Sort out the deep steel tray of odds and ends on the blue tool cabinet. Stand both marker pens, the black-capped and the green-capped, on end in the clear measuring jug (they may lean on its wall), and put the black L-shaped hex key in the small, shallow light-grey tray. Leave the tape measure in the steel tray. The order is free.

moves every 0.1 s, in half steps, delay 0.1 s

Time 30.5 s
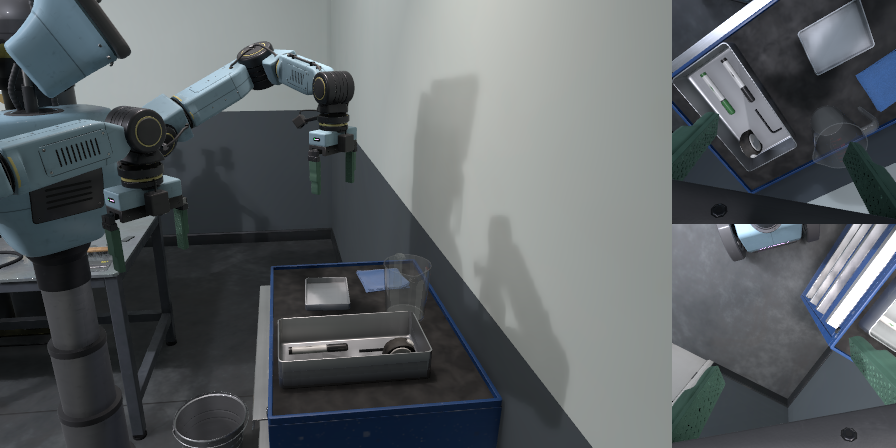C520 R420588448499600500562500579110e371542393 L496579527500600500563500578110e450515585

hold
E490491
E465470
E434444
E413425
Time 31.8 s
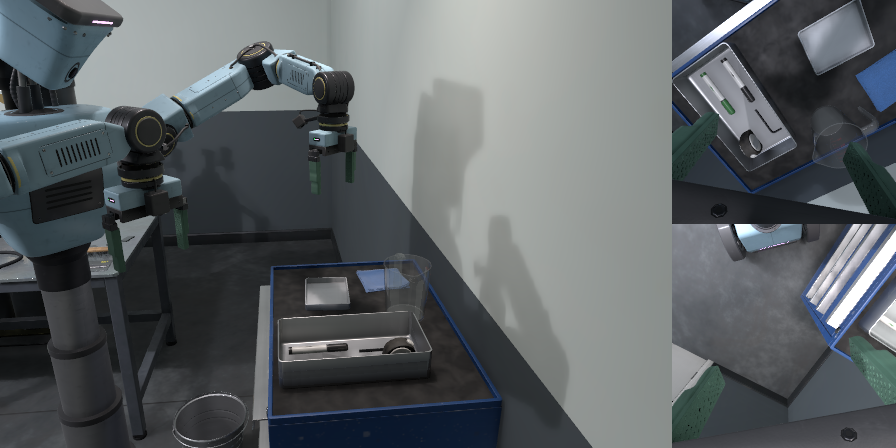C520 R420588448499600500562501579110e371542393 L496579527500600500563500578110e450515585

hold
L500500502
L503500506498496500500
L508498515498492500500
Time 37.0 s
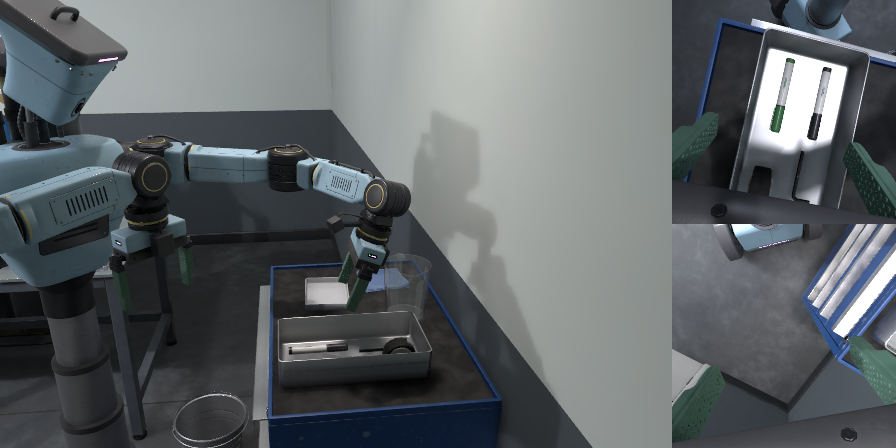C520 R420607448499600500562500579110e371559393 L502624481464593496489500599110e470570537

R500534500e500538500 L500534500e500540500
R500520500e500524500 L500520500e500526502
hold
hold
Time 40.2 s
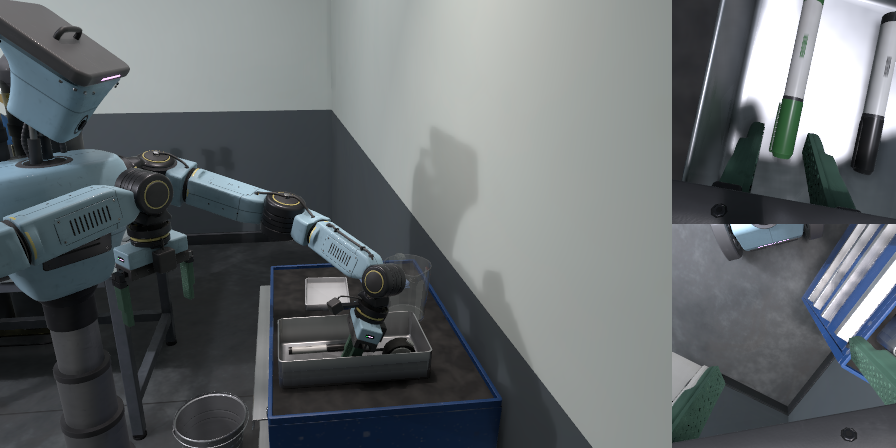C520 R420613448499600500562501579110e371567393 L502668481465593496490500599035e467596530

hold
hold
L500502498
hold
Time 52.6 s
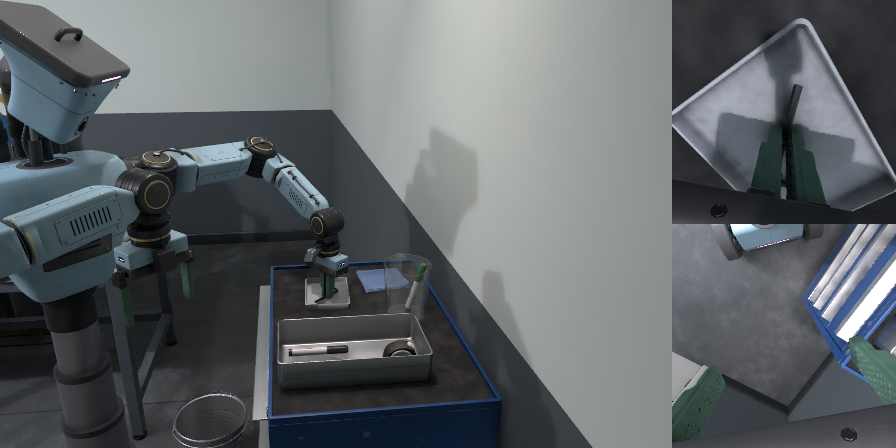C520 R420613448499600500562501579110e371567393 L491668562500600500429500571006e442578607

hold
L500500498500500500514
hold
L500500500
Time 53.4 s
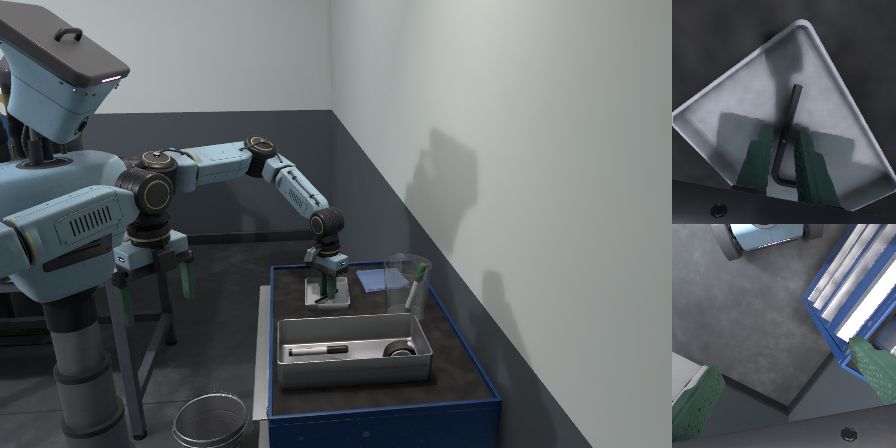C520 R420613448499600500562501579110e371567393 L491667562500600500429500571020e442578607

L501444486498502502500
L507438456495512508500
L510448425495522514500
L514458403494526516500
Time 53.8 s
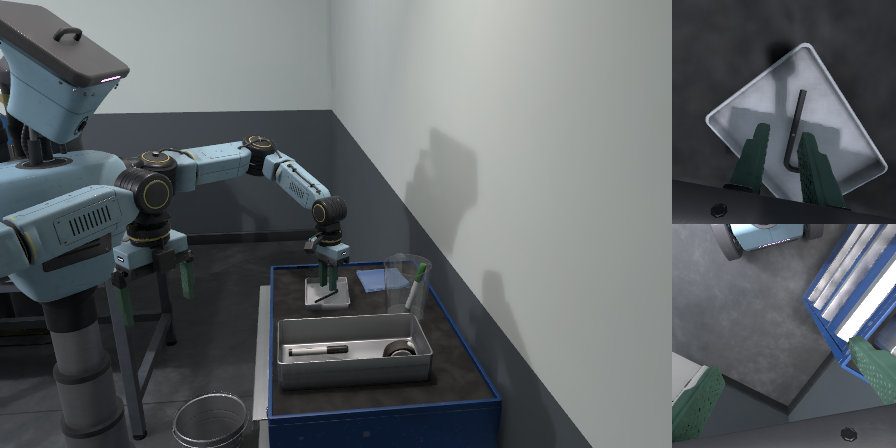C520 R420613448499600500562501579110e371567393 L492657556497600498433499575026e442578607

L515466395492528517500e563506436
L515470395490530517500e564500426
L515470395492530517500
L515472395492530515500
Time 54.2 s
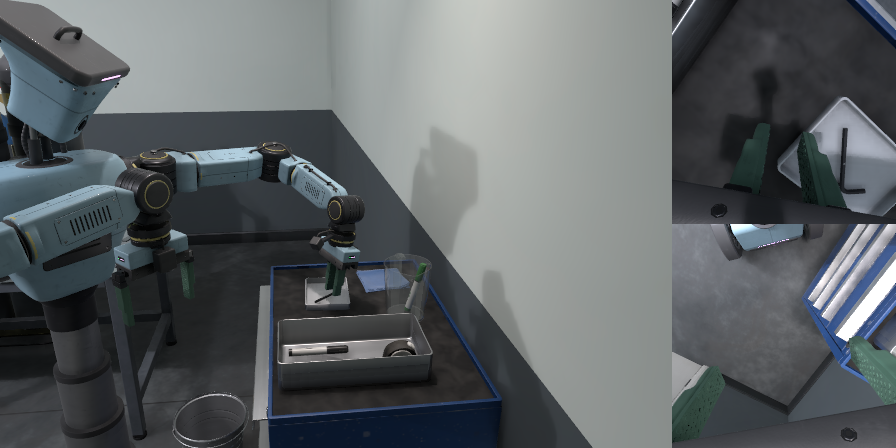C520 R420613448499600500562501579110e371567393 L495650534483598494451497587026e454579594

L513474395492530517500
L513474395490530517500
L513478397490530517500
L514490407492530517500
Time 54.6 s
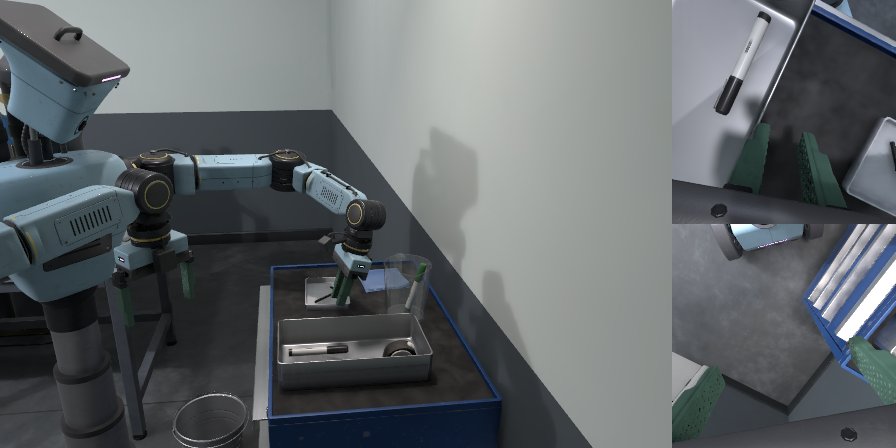C520 R420613448499600500562501579110e371567393 L498644511469595494472497596026e465580573

L510506421492528515500
L505538454493520511500
L501562486495512506500e504526458
L500564502
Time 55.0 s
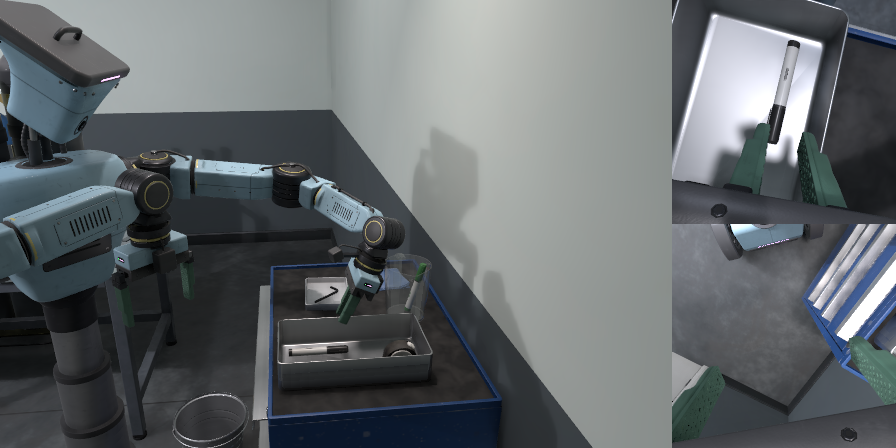C520 R420613448499600500562500579110e371567393 L500649498458591496490500599026e470584553

L502548502500502500500
L500528500
L500510500
hold
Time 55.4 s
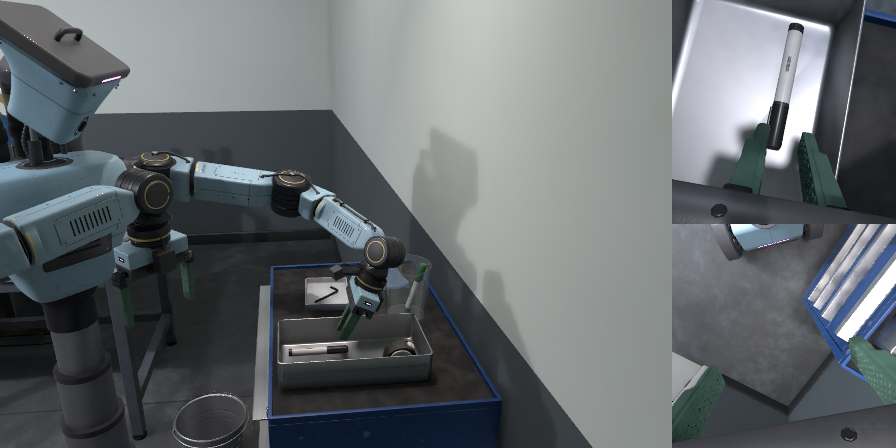C520 R420613448499600500562501579110e371567393 L500657498458590496492500600026e470588549

hold
L501516492500502500509
L501530486500504500500
L501538488
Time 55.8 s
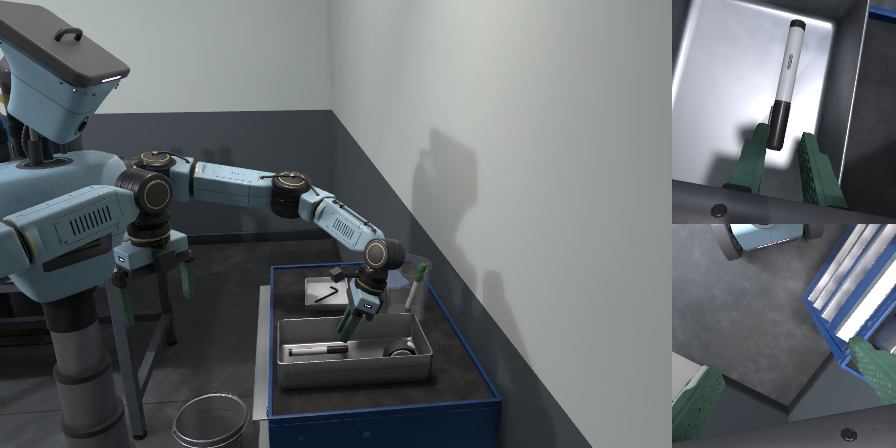C520 R420613448499600500562501579110e371567393 L500660497457590497493500600034e470589548

L502534496
L500530500
L502520500
L500512500
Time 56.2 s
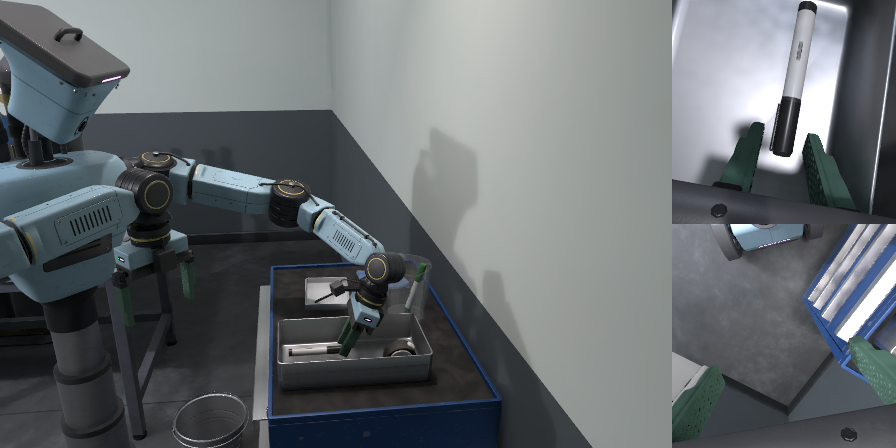C520 R420613448499600500562501579110e371567393 L500667496457590497493500600035e469593544

hold
hold
L500502500500500500465
hold
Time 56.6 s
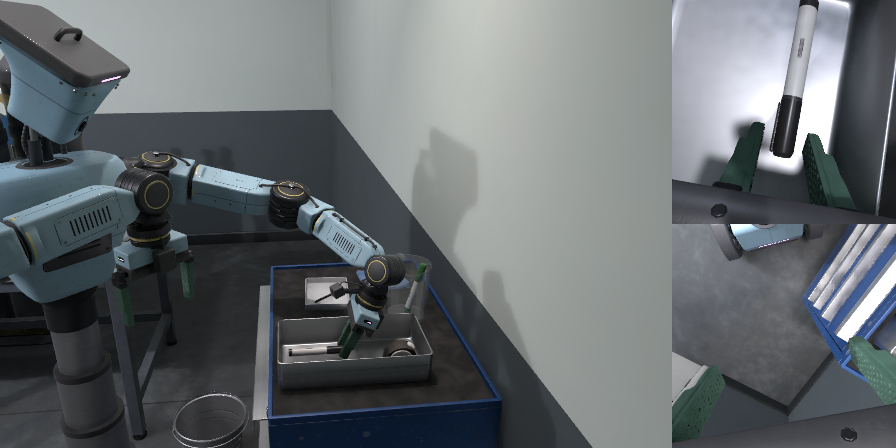C520 R420613448499600500562501579110e371567393 L500667496458591497493500600034e469594543

hold
hold
L500496498500500498500
L502474498501500494500
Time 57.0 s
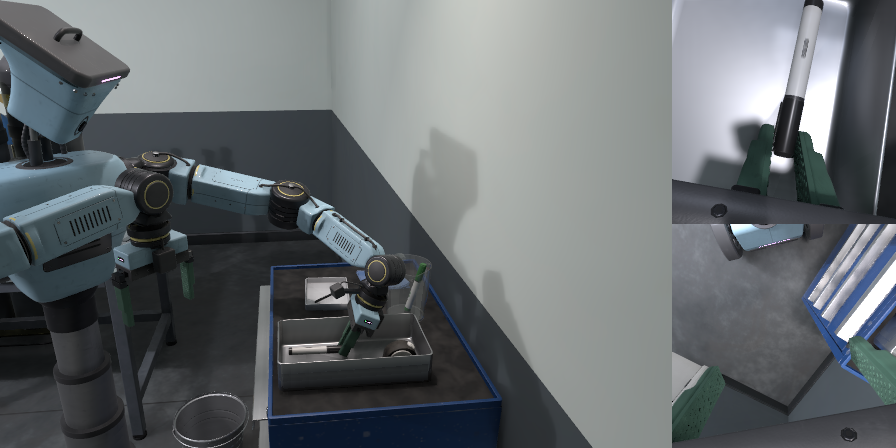C520 R420613448499600500562501579110e371567393 L500667496458591497493500600019e469594543

L506446501501500488500
L517422508502500480500
L529412513503498472500e503440551
L537412516504498466500e501440546
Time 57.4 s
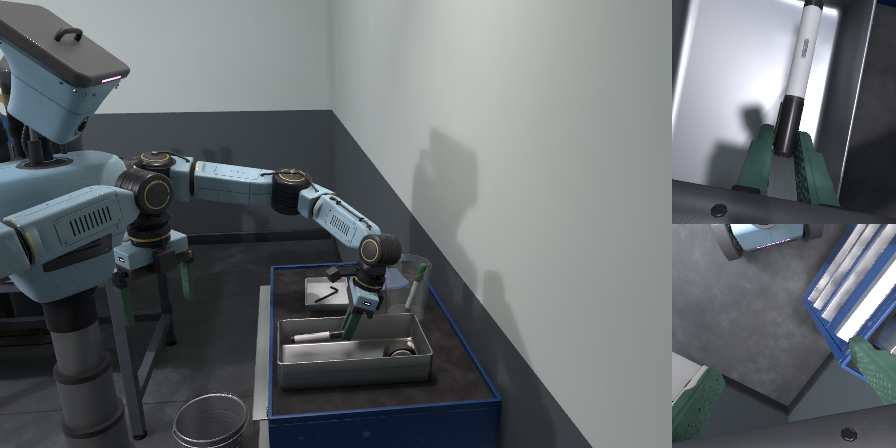C520 R420613448499600500562500579110e371567393 L503655497469595498493500600019e470587550

L540416518504498464500e497450544
L542418520504498464500e496456536
L544418521506498464500
L544418519506498464500
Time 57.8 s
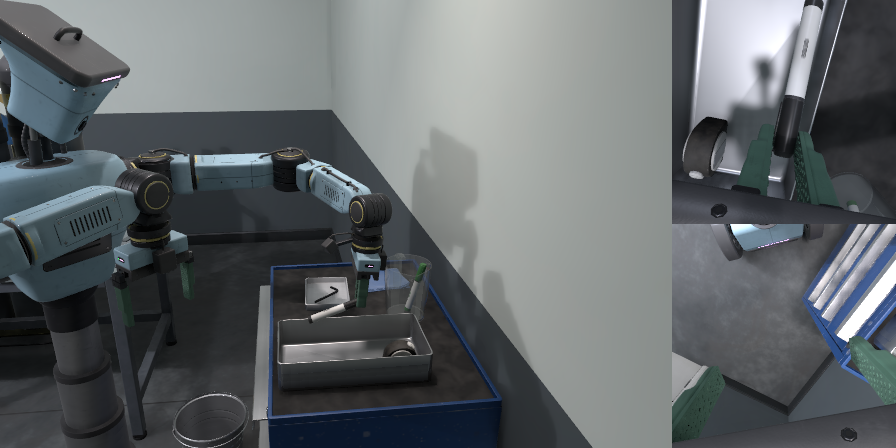C520 R420613448499600500562501579110e371567393 L512636501495600501492499600019e469576559

L544418519504498464500
L544420521504496464500
L544424525504496464500
L543430529506498464500
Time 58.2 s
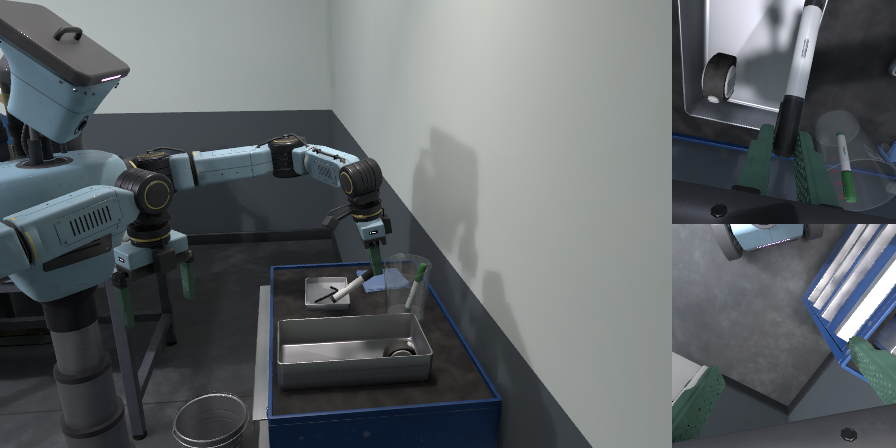C520 R420613448499600500562500579110e371567393 L522619505522597504489499599019e468569565

L543436531506498464500
L545442535504498464500e489480527
L544448541504498464500
L545456547504498462500
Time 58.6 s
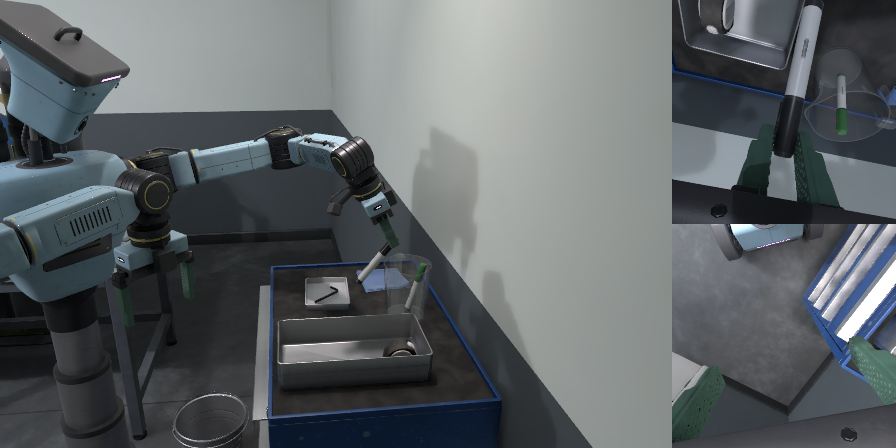C520 R420613448499600500562500579110e371567393 L531605512547588507487499599019e466565570

L545466551506498462500
L544474557506498464500
L542482559504498464500
L540492560504498466500
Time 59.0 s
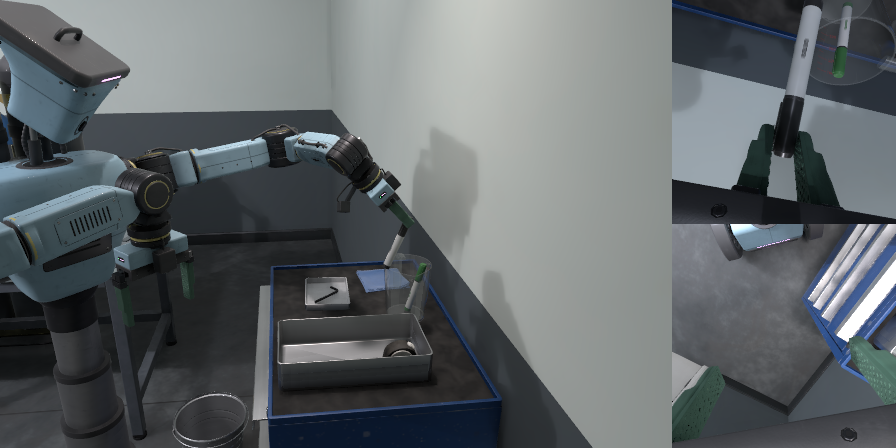C520 R420613448499600500562500579110e371567393 L541598523569572511486499599019e463566579

L536500558503498470500
L529504551502498476500
L522506542502498480500
L514504524
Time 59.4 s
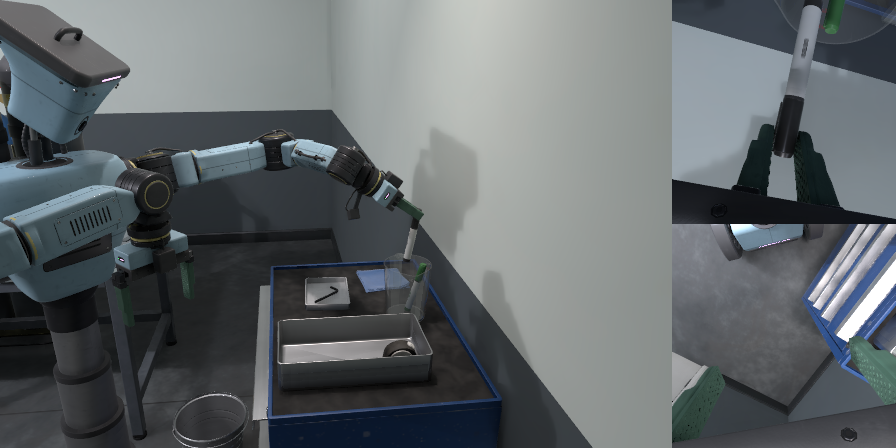C520 R420613448499600500562500579110e371567393 L548598535582556513484500599019e459570587

L503502506500500496500
L500498500
hold
hold
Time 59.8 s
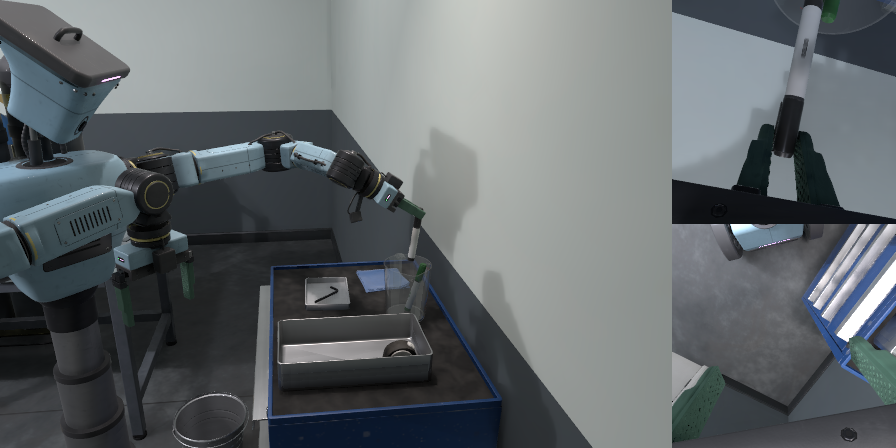C520 R420613448499600500562500579110e371567393 L549598537584553514484500599019e457571589

L500500500
L502514500
L504538502
L504560504
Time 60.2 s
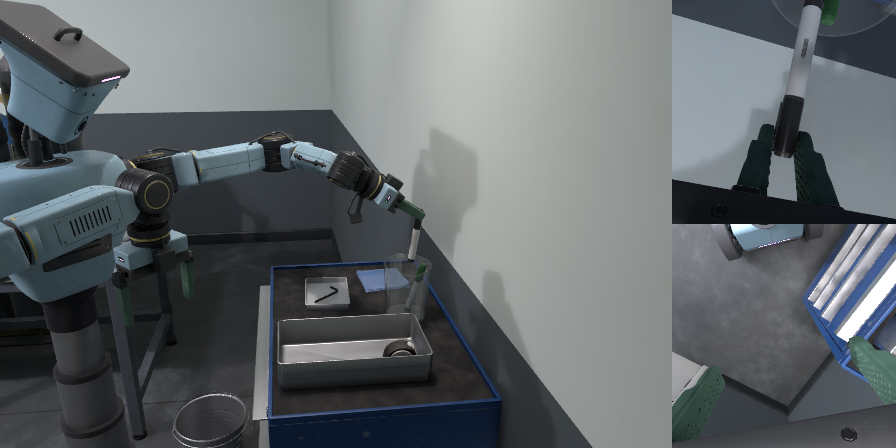C520 R420613448499600500562500579110e371567393 L549600537584553514484500599019e457572589

L503574506
L504578504e503510494
L504578502e505508492
L502576500
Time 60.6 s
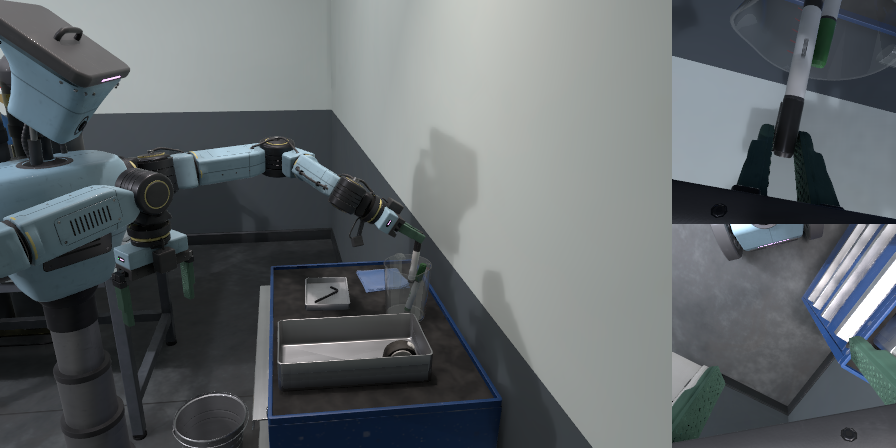C520 R420613448499600500562501579110e371567393 L550616538583553513484500599019e458574589

L500576502502500500500
L500566500
L500556500
L500546500
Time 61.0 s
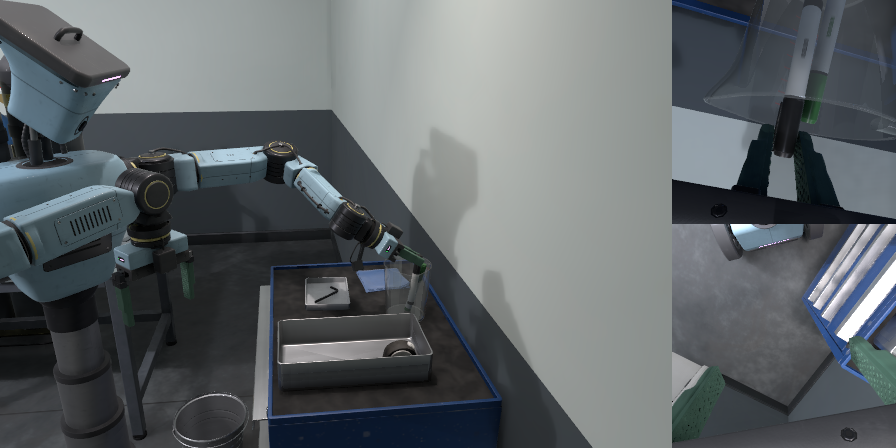C520 R420613448499600500562501579110e371567393 L550631538583553514484499599019e459578586

L500534500
L500520502
L500508500
hold
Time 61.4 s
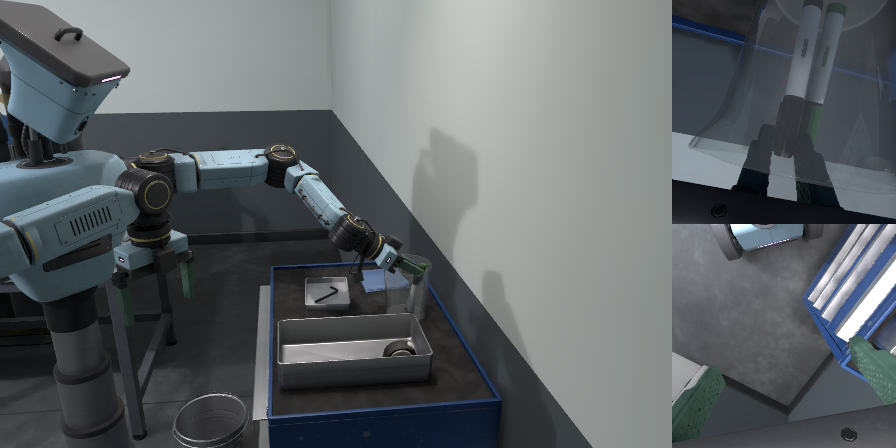C520 R420613448499600500562501579110e371567393 L550638538583554514484500599019e460580585

hold
hold
L500500500500500500515
L500500500500500500507
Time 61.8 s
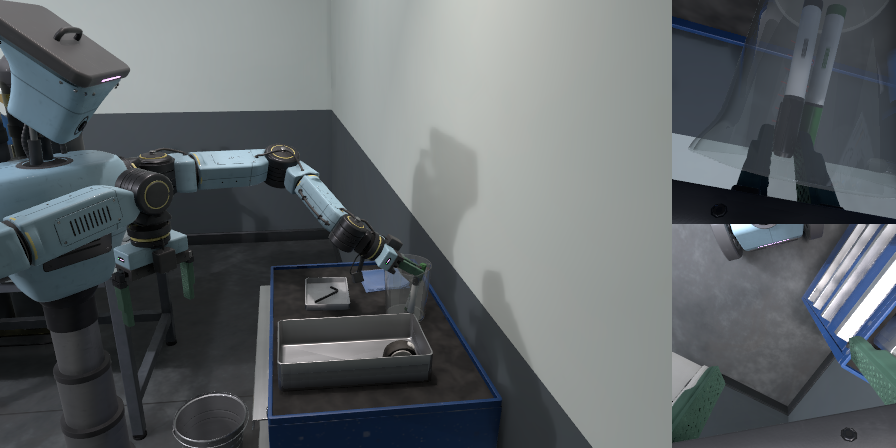C520 R420613448499600500562501579110e371567393 L550638538583554514484500599019e460580585

hold
hold
hold
hold
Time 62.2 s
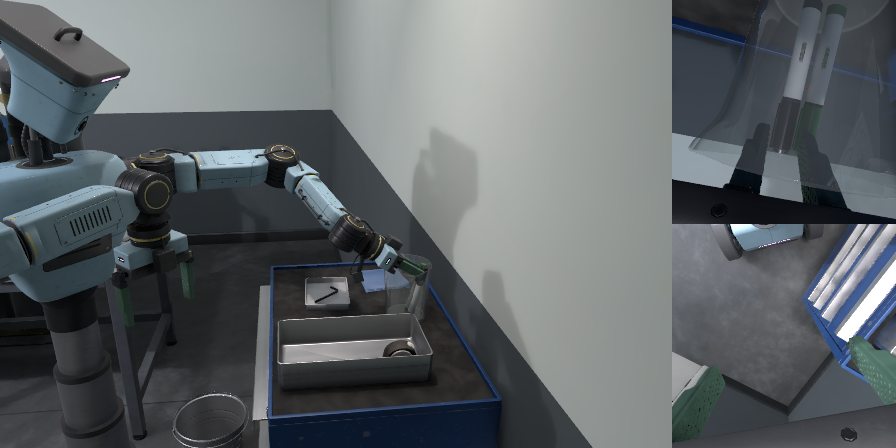C520 R420613448499600500562501579110e371567393 L550638538583554514484500599026e460580585

hold
L500478500
L500454500
L498436500
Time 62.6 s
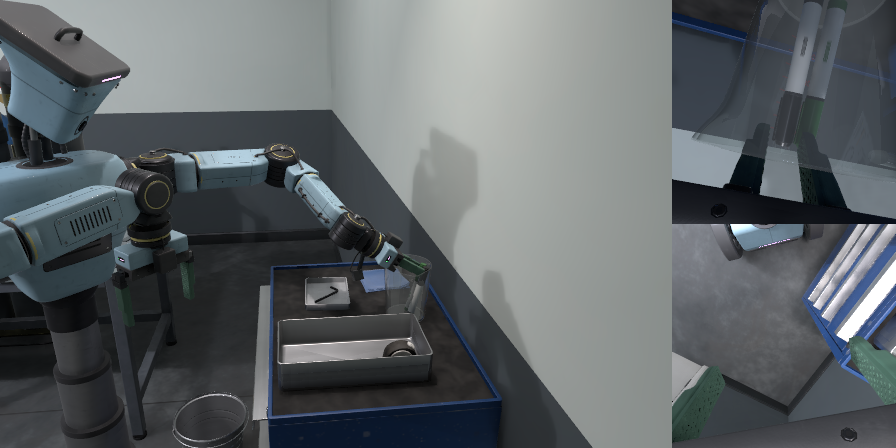C520 R420613448499600500562501579110e371567393 L550635538583553514484500599026e460579585

L500428500
Re500502500 L500428500e493478511
L500436502
L500462500
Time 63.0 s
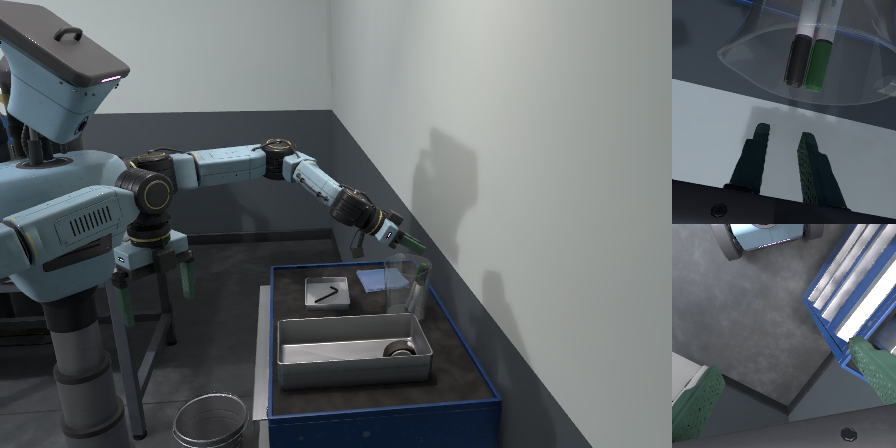C520 R420613448499600500562501579110e371567393 L550620538583553514484500599026e458576588

hold
hold
L500500500
L498496500500500500540
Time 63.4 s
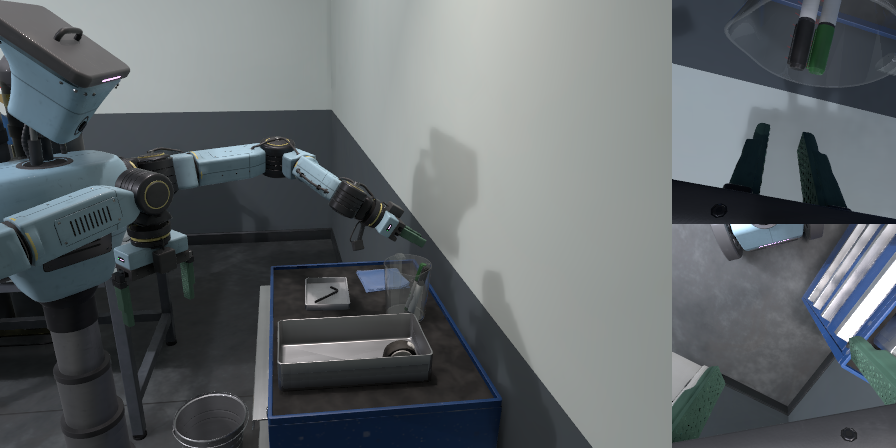C520 R420613448499600500562501579110e371567393 L550617538583553514484499599026e458575589

L490474501498500500540
L480454502498500500540
L476446501500500500540
L478450500500500500540
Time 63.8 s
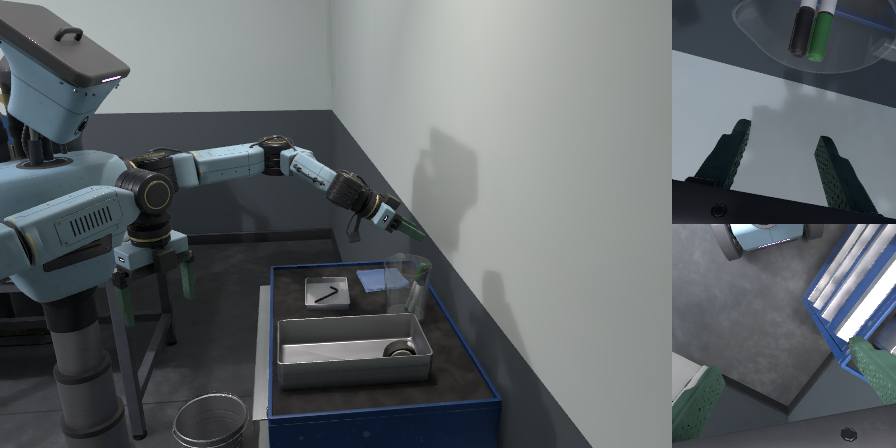C520 R420613448499600500562501579110e371567393 L547610539584553513484500599065e457574590

L484460500500500500538
L488468501
L494482499
L498494500
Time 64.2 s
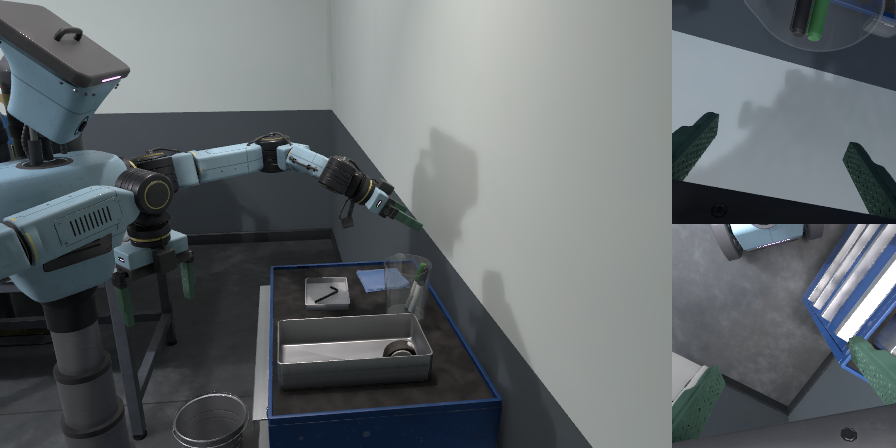C520 R420613448499600500562501579110e371567393 L544602539584553513484500599110e455573593

hold
hold
hold
hold
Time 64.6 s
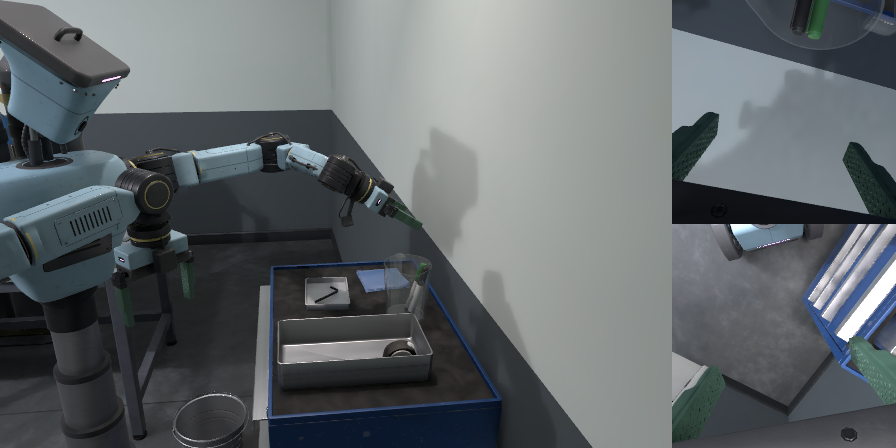C520 R420613448499600500562501579110e371567393 L544601539584553514484500599110e455573593

hold
hold
hold
hold
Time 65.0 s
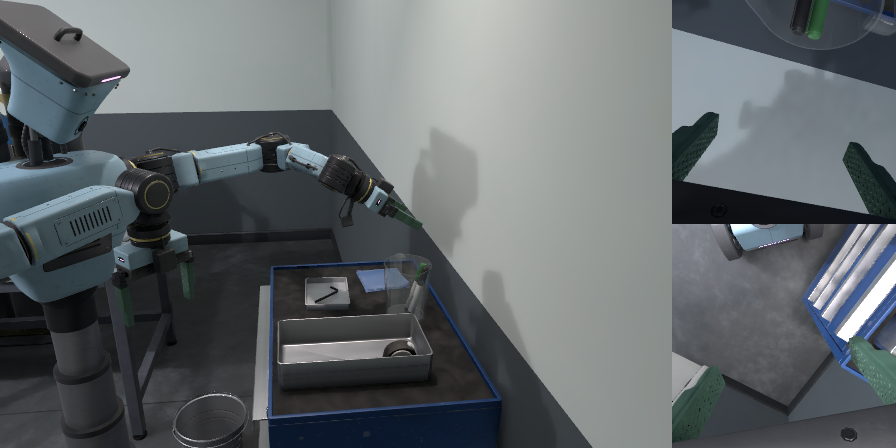C520 R420613448499600500562501579110e371567393 L544601539584553514484500599110e455573593

hold
hold
hold
hold
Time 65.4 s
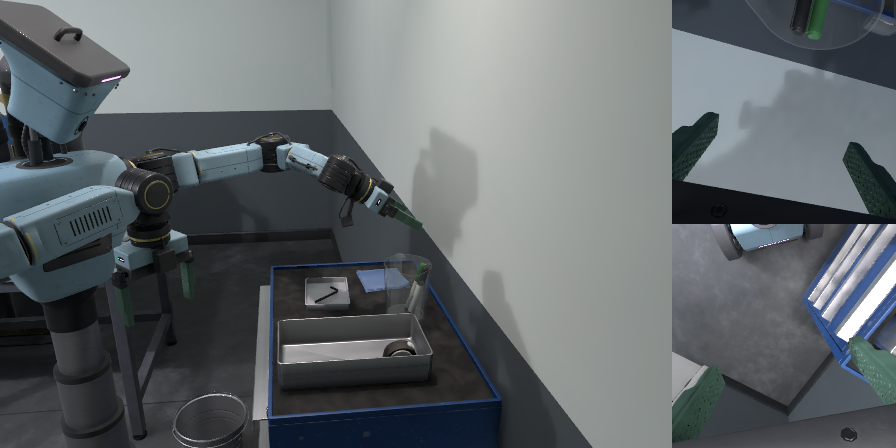C520 R420613448499600500562501579110e371567393 L544601539584553514484500599110e455573593

hold
hold
hold
hold
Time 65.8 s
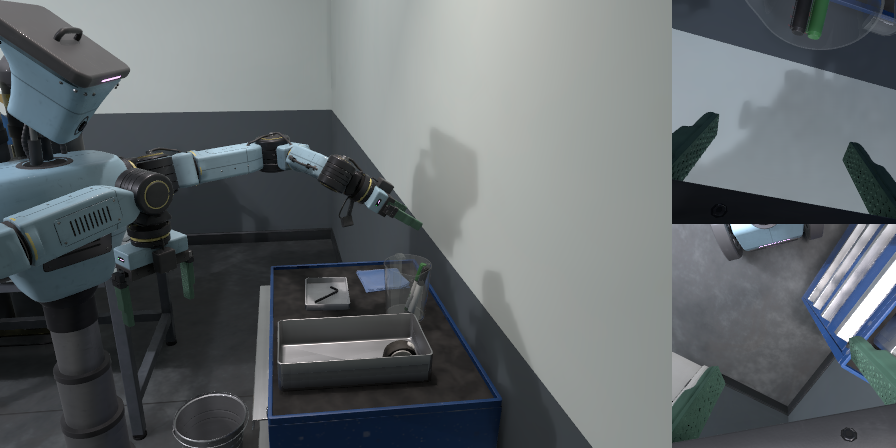C520 R420613448499600500562501579110e371567393 L544601539584553514484500599110e455573593

done
